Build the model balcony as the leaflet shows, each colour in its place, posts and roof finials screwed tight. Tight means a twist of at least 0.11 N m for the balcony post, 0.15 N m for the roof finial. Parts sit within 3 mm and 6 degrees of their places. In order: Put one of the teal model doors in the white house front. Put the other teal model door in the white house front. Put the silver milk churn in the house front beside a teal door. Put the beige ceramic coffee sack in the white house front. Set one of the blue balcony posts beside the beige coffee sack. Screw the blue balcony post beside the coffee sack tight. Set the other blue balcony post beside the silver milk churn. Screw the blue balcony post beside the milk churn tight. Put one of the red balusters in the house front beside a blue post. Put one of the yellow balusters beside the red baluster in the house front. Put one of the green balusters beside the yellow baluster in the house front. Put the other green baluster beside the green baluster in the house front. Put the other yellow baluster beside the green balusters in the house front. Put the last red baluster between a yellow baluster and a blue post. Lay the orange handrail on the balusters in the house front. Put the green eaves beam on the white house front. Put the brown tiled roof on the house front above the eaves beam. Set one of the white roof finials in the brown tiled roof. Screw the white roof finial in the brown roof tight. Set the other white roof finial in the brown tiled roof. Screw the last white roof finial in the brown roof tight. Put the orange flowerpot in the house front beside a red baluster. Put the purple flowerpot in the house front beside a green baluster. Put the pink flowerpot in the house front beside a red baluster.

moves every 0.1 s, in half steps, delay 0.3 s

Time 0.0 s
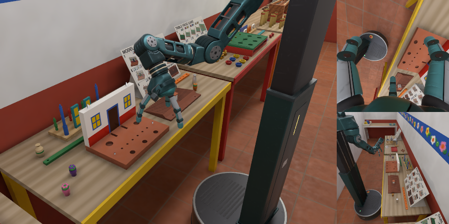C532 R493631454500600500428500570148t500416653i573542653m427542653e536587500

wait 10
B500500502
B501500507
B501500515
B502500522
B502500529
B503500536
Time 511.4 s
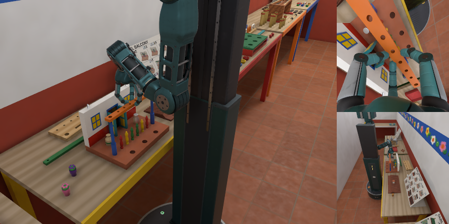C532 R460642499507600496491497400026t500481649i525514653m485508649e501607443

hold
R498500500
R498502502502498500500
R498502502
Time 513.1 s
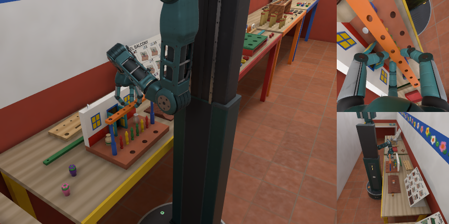C532 R460644498507600497492498400026t500481649i525514653m485508649e502607442

hold
R500502500
R500502500
R500504500
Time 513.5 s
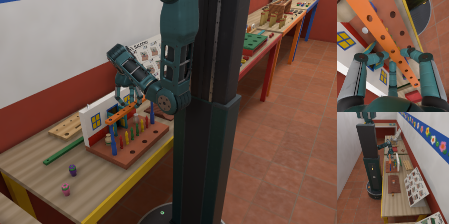C532 R460644498507600497492498400026t500481649i525514653m485508649e502607442

hold
R498502500
R498502500
R500502502
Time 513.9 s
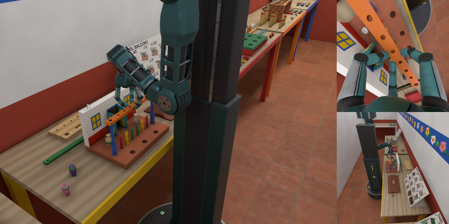C532 R460645498507600497492498400026t500481649i525514653m485508649e503607442

hold
R500500500
hold
hold
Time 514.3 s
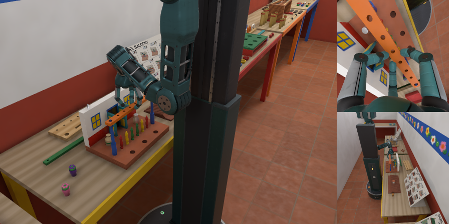C532 R460646499507600497492498400026t500481649i525514653m485508649e503607442

R500500500
R502502500498500500500
R502506500
R500510500m505497497
R500512498
R502512498
R502510500
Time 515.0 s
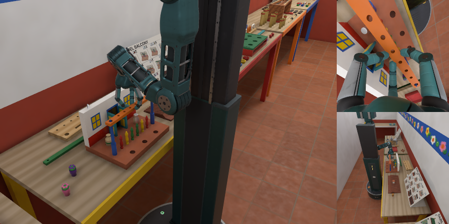C532 R460646498507600496492497400026t500481649i525514653m485508649e503607442

R500510500t500503499i483490493
R500512498m506497497
R500512500i483490492
R500510500
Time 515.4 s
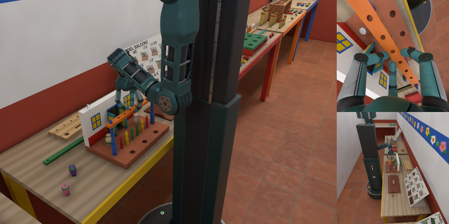C532 R460649498507600496492497400026t500481649i525514653m485508649e503607441

R502510500i483490493
R502510500t500502499i484491493m505497498
R500510500
R500512500
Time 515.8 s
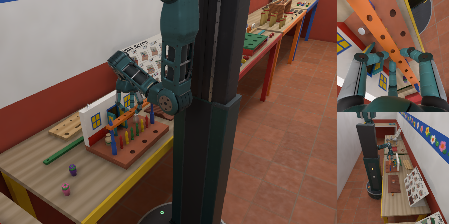C532 R460651498507600496492497400026t500481649i525514652m485508649e504607441

R500512500
R500510500
R500508498
R500508498
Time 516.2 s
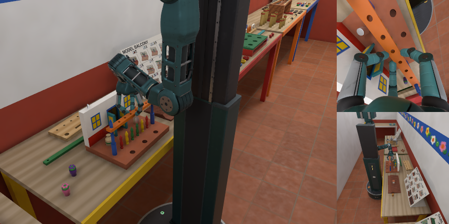C532 R460654498507600496492497400026t500481649i525514652m485508649e504607440

R500510500
R500512500
R500512500
R500512498
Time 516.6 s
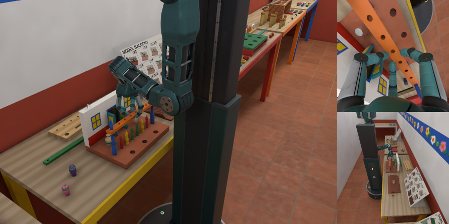C532 R460656498507600496492497400026t500481649i525514652m485508649e504607440

R498510498
R498510500
R500512500
R500512500
